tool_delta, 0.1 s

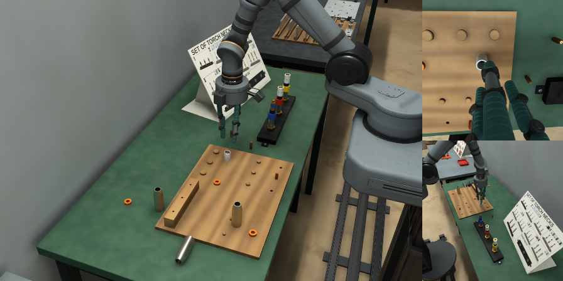R 64 786 1143, 1 100 0, -37 0 93, 35. Base. Camera 892, 0 58 82, 100 0 0

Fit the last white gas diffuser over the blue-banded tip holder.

R514492525500501500500 B500500500
